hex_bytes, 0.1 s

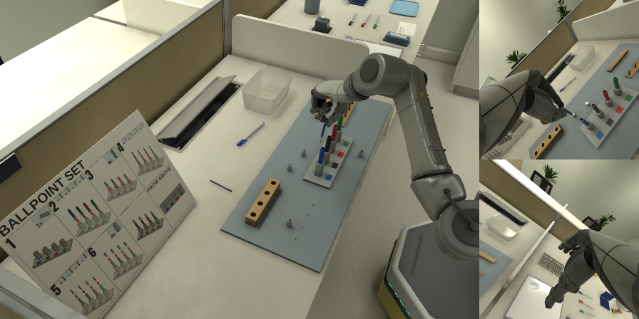R 478 447 1378, 0 100 0, -89 0 46, 104, tips 9 -10 133, 25 112 135, 7 113 135, -11 113 131. L 223 644 828, -4 100 5, 68 7 -73, 0, tips 17 -41 134, 18 -59 135, 7 -47 72, -11 -45 63. Base. Camera 865, 0 69 73, 100 -1 0

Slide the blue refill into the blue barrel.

7FE805803800800800000800800800800800800800800800800800800800800800800800800FFF800800800800800800800800800800800800800800800
